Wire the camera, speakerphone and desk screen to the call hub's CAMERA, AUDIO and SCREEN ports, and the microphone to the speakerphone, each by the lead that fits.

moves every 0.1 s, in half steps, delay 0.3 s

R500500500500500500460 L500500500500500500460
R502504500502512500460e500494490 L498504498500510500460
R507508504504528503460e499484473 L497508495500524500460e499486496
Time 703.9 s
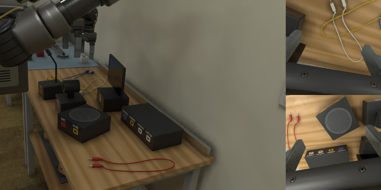C522 R443572509500600500445500584110e492499470 L439604620500600500445500584110e381526632

R513516507507552507500e498474457 L495514493500548500460e500468492
R515522509510574510460e505482454 L496518491500572500460e501456486
R518528512511588514460e522510462 L494522491500586500460e502468488
R522532514511594518470e535534468 L494522491500594500464e501486494
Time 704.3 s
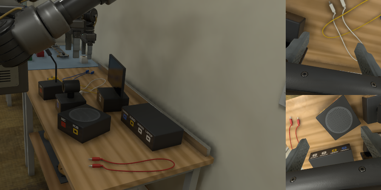C522 R444573510499600502458498591088e491497468 L439606620500600500456500590076e381525631

R523534517510598520500 L496520491500600500500e500504502
R524534515508596522500 L495520493500600500500
R522534514507596526500 L493518493500600500500
R522534513504596529500 L493516493500600500500
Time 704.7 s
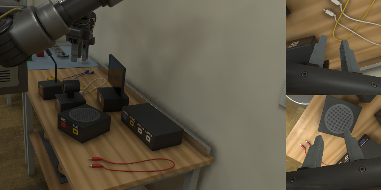C522 R448579512492599512522490597036e495498460 L438610617500600500519500598019e381519629

R522532513502594533500 L493516493500600500500e502496498
R524530513501594535500 L493516493500602500500e501492496
R524528515499592536500 L493514493500600500500e499508504
R522530514496592540500 L493514493500602500500e499516506
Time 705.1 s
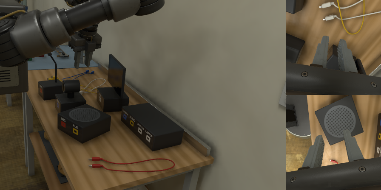C522 R453587515486596524581498559036e503509454 L436614616500600500580500560018e382520629

R522528514496590542500 L497514493500600500500e502508502
R524528515495590546500 L497516493500600500500
R524528513493588547500 L497514493500600500500e501514504
R522530513490584549500 L497514493500600500500
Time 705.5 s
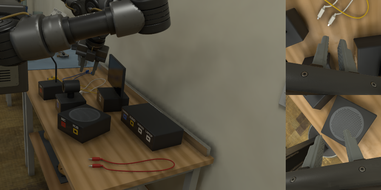C522 R458593518479591534597524495036e509520447 L435617614500600500599500490018e382521630

R522530514490582553500 L497514495500600500500
R522530514489582555500 L495514495500602500500
R522532513486582558500 L495516493500602500500
R522532513484578560500 L497514493500600500500
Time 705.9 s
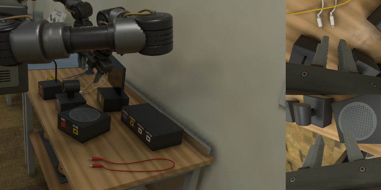C522 R463599522473585545561551440036e512533438 L435620613500600500567500426018e382524630

R522530513484576562500 L495516495500602500500e499520506
R520530514483574564500 L495516495500602500500e496524509
R520528514481572566500 L493518495498600500500e499514504
R522528514481570568500 L495516493500600500500
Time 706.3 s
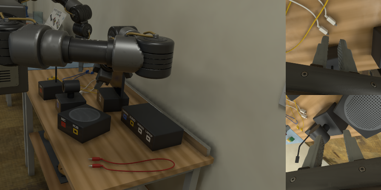C522 R467606524466577554493555417036e514546430 L434624612500600500500500400018e383524630

R522526513478566569500 L496516491500600500500e502516502
R520526512477564573500 L496516491500600500500e501520504
R520528512477564575500 L495520493500602500500
R518528512477560575500 L495522493500600500500
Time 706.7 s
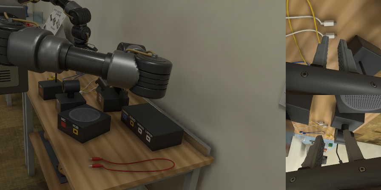C522 R472612527462568563431525432036e513558424 L433627611500600500432500426018e384527631

R520530510475556577500 L495524493500594500500
R523528509474554579500e488540487 L495522493500588500500
R520528510475548575500 L495524493500572500500
R516524509477540567500 L497524495500552500500
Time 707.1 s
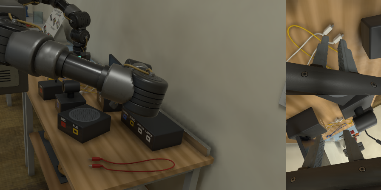C522 R476618530457557570410469470036e510568419 L432632609500600500400500491018e384530631

R513520509481530553500 L498522498500530500500
R511514506488522538500 L500516500500512500500
R507510504493512523500 L498510500
R504504501496506509500
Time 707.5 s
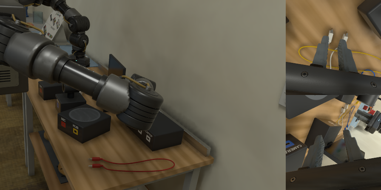C522 R480624532454547576434425507036e508577417 L431637608500600500407500537018e386532631

hold
hold
L500500500
L502506500
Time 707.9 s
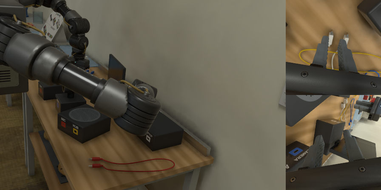C522 R482625533454544577447417516036e507580417 L431639608500600500408500540018e387534631

L502516498
L500532498500498500500
L500544498500496500500e515526497
L502552498
L502554498500498500500
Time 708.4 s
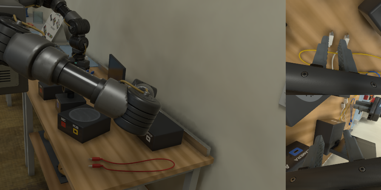C522 R482625532454544577447417516036e507580417 L431640608500600500408500539018e387535631

L502546498
L502538498
L500526500
L498516500
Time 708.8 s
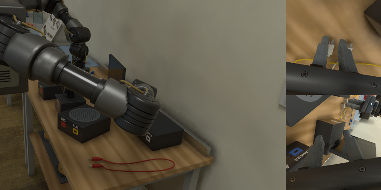C522 R482625532454544577447417516036e507580417 L431651607500600500407500538018e390542630

L500508500
hold
hold
hold
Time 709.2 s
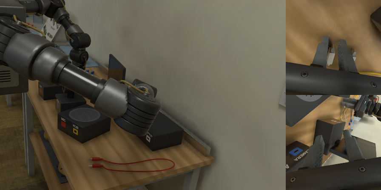C522 R482625533454544577447417516036e507580417 L432657607500600500407500537018e392546630

L498498502500500500482
hold
L500500502
hold
hold
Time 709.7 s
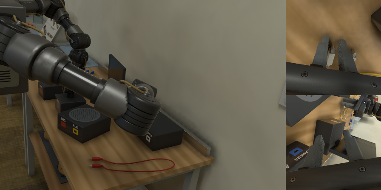C522 R482625532454544577447417516036e507580417 L431657607500600500407500537011e392547630

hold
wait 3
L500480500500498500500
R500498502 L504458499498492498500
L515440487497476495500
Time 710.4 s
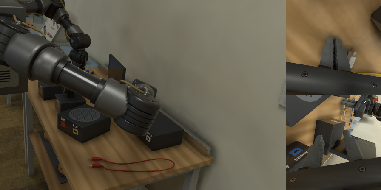C522 R482625532454544577447417516036e507580417 L432657608500600500407500537003e392547630

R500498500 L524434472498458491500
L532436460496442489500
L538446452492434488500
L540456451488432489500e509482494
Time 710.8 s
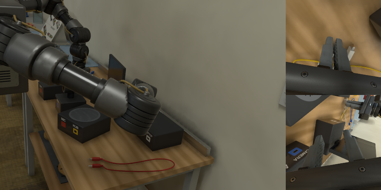C522 R482625533454544577447417516036e507580417 L434648606503600499403503526005e390542631

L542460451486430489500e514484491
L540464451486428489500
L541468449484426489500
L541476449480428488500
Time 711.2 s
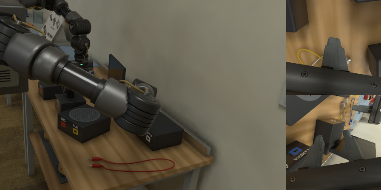C522 R482625533454544577447417516036e507580417 L442637596512599496403511478000e390537630

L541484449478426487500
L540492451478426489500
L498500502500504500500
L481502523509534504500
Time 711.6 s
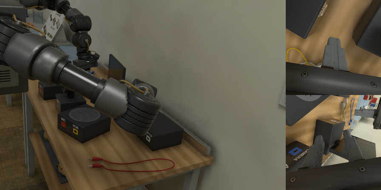C522 R482625533454544577447417516036e507580417 L450631585523597493429512430000e393537628

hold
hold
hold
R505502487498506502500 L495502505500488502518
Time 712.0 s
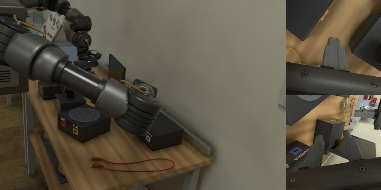C522 R482625533454544577447417516036e507580417 L451630584525597493433511426000e394538628

R507506473493516503500 L485502515495474505500
R512508449487528506500 L475502524490452510500
R516510428484538509500 L472502529487434514500e484498507
R522512411483548513500 L469504531487420516500e487496506
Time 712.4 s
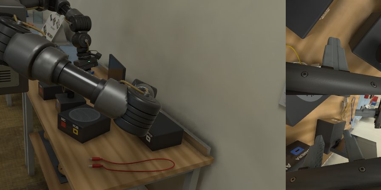C522 R483626531456545578448417518036e507580416 L450631585524597493437510423000e394538628

R521514402485552513500 L469504531489412516500
R521514406487550514500 L469504531489408516500
R520512418489546512500 L471504531491406516500
R517510436492538509500 L471504531493406515500
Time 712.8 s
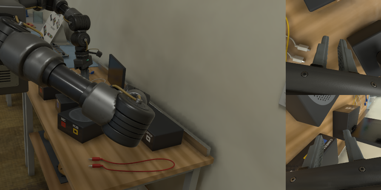C522 R486628515477552582463417542036e501578400 L444631591517598495482498402018e390538630

R514510450496530507500 L473508531495406515500
R509506467499518504500 L471510531497408514500e493504503
R503502482500510502500 L472512529499414514500e491504506
L472514529500426510500e489508506
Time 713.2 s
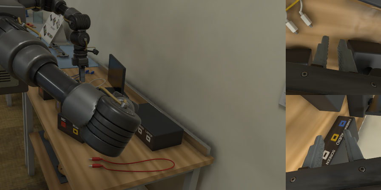C522 R490630499498556583485418556036e493574382 L438632598509600497549493413018e387540632

L475516526500442508500
L482520517501466504500
L493524507502486502500
L498518502
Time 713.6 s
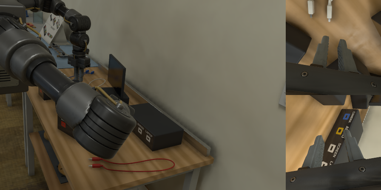C522 R491631496503557582490418557036e490572378 L432635604501600499589498455018e385541633

L500506500500500500500
hold
hold
L500508502
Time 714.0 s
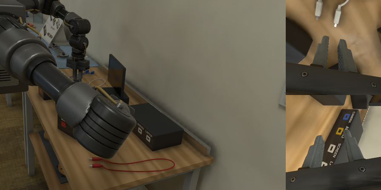C522 R491631496503557582490418557036e490572378 L431639605500600500594500465018e384544633

L502518502
L504532503500498500500
L504542503500496500500
L502552500
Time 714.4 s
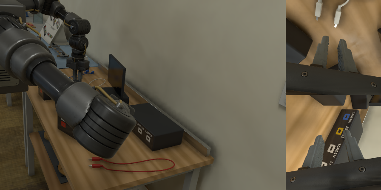C522 R491631496503557582490418557036e490572378 L431640606500600500594500465018e384545634

L502552498500498498500
L502546498
L502538498
L500526498500500500500
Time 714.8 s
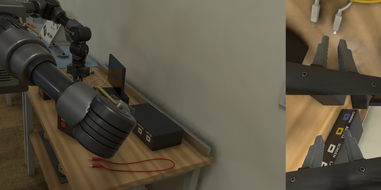C522 R491631496503557582490418557036e490572378 L431650606499600499594500466018e385550633

L500516500
hold
L498502500
hold
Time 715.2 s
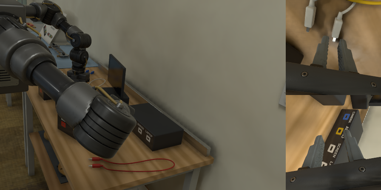C522 R491631496503557582490418557036e490572378 L432657606500600499594500467018e387556632

hold
L500500502500500500482
hold
hold
hold
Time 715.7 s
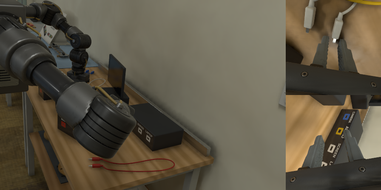C522 R491631496503557582490418557036e490572378 L432657606500600499594500467018e387557632

hold
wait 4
L500478498500498500500e502482500
R502500500 L506456491500496500500e504468501
L523440468496484499500e520464494
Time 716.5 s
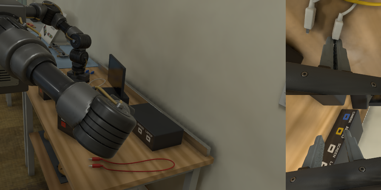C522 R491631496503557582490418557036e490572378 L432657606500600499594500467003e386557632

L540434441492472500500e534468484
L552432423488462500500e543470478
L552440414485456501500e546478474
L554446415483450503500e546484472
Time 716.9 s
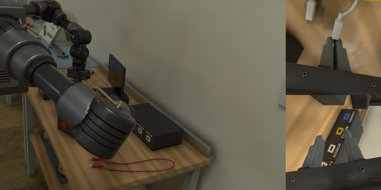C522 R491631496503557582490418557036e490573378 L434650603501600498596499472003e388552632

L553456417483448505500e546492472
L555468419483446505500e544502472
Re504498501 L555478419480444506500e542510472
L557480419480444508500
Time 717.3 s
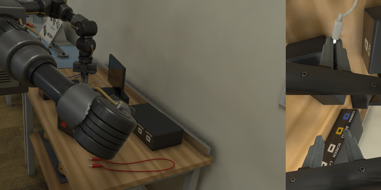C522 R491631496503557582490418557036e490572378 L445637586502599489600499503003e397547627

L557486418480444510500
L557494418479444512500
L560498414479442512500
L562498414481444515500
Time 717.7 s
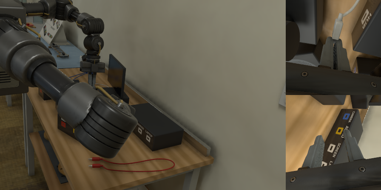C522 R491631496503557582490418557036e491572378 L456631569504597477590507542003e407548620

L562498414480446517500
L557504416480448518500
L556508415480448518500e539534447
L554512415480450520500e538534442
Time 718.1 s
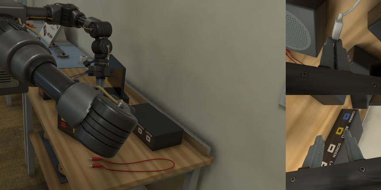C522 R491631496503557582490418557036e491572378 L469630551506594465564523573003e417555611

L554516411480452520500e538540434
L558522412482456521500e537540426
L560526414482460519500e536538420
L556524421485466515500e532530421
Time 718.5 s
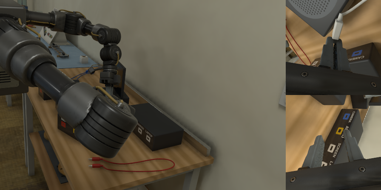C522 R491631496503557582490418557036e491572378 L481632533507589454529542586003e426562599

L549520436489474512500
L536516452492482509500
L525510466495490505500
L514504480
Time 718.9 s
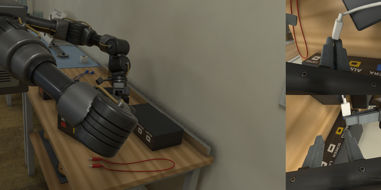C522 R491631496503557582490418557036e491571379 L493636515509583446496555584003e433569582

L504502493500498500500
L500500500
hold
hold
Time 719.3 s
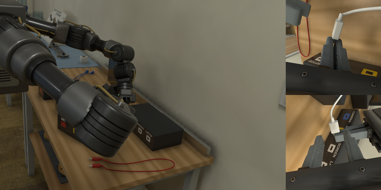C522 R491631496503557582490418557036e491572379 L499639507510582443486558581003e437570571

hold
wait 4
R499502504
R500506510498500500500
R502512521496500499500
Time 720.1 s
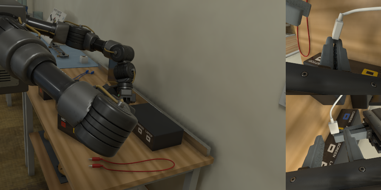C522 R491631496503557582490418557036e490571379 L499639507510582443486558581003e437571571

R502518529496502499500
R504524533496502501500
R501526535496502501500
R500522531
